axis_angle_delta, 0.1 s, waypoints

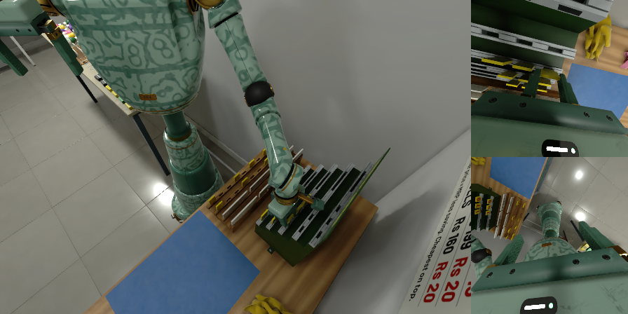R 342 -65 714, 0 0 -100, 0 -100 0, 110. L 490 473 289, 16 18 -97, 74 -67 0, 35. Base. Camera 728 337 959, -57 -4 -82, -3 100 -3

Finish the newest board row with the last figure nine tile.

right position: 0.0 0.0 0.0
left position: 0.0 0.2 -0.4; rotation: 0.04 0.96 -0.27 0.2; gripper: 0.0
base: 0.0 0.0 0.0
